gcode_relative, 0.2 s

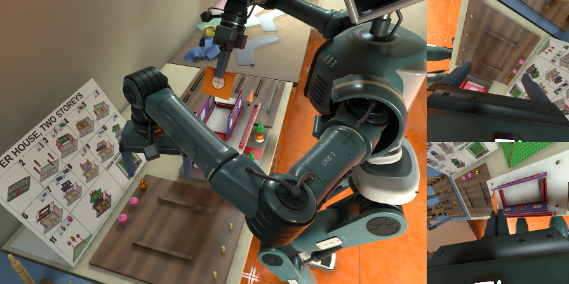R 395 54 293, 13 40 -91, -6 -91 -41, 3. L 429 394 234, 0 0 -100, 98 21 0, 110. Base. Camera 170 835 749, 23 -72 -65, -95 -30 0

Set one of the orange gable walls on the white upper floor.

T1 G91 G1 X-1.4 Y12.4 Z-9.3 A1.4 B-0.1 C4.1 S0.4
